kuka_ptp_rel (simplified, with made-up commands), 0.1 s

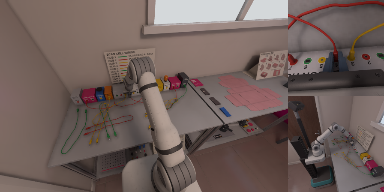R joints -10 48 89 -8 22 16, 733 106 49, 36 1 -93, -1 100 0, 11. Torso joints 572. Base. Camera 4 132 727, 70 -16 -70, -22 -97 0

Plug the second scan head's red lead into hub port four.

GRIP(27.9)
